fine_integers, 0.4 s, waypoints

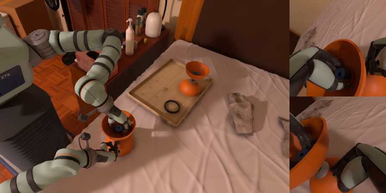R 620 111 54, -27 85 -45, 94 13 -33, 0, tips 18 37 67, 14 40 105, 5 37 62. L 615 147 111, 0 0 -100, -94 -34 0, 26, tips 12 -19 105, 18 -58 105, 3 -57 105. Base. Camera 837 -127 687, -29 61 -74, 85 52 9
62001,11124,5393,-15200,-14280,-5489,0,1773,3727,6739,1444,4015,10460,491,3666,6230,61528,14702,11112,-25751,17990,-42,2561,1241,-1950,10493,1814,-5811,10522,302,-5731,10533,0,0,0

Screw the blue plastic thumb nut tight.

62015,11377,4638,-15267,-14282,-5395,0,1780,3686,6832,1057,6198,10756,489,3665,6221,61670,14764,10987,-25760,17998,-22,518,1350,-3294,10142,1724,-5023,10368,319,-5298,10363,0,5,1
